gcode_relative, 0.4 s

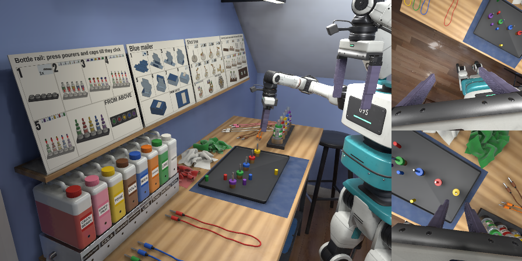R 368 -421 1044, 8 -2 -100, -23 -97 0, 46. L 331 173 1337, 0 0 -100, 0 -100 0, 128. Base. Camera 886 967 1548, -11 -93 -34, -99 12 0

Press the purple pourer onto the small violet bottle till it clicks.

T1 G91 G1 X59.9 Y72.3 Z-15.0 A0.1 B-0.1 C9.7 S45.5
